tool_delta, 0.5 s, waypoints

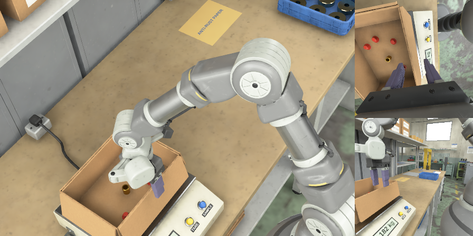R -154 1172 695, 7 100 -5, 81 -9 -58, 52. Camera 1389, -6 79 61, 100 7 0

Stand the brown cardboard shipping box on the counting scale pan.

R503519439500501500500
